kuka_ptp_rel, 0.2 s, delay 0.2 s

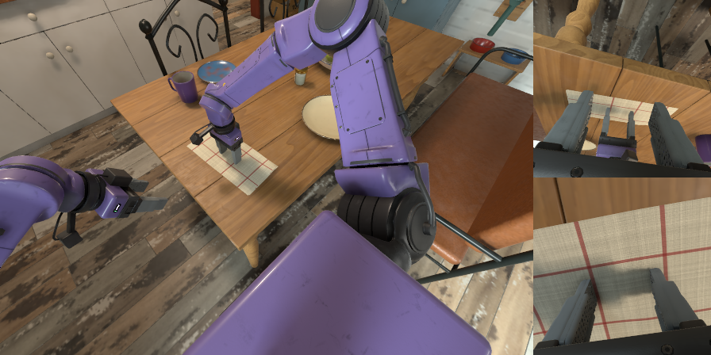R joints 131 30 19 99 115 55 -81, 516 -277 773, 0 0 -100, 99 10 0, 58. L joints 70 33 116 112 -69 -93 18, 456 -19 898, 9 -52 -85, 99 13 3, 61. Torso joints 631. Camera 100 -47 1334, 39 -38 -84, -69 -72 0

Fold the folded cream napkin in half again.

R: PTP_REL {A1 0.30, A2 2.37, A3 -1.73, A4 -2.07, A5 0.21, A6 0.96, A7 -4.57}
R: GRIP(54.7)
L: PTP_REL {A1 0.02, A2 0.02, A3 0.03, A4 -0.02, A5 0.06, A6 -0.01, A7 -0.03}
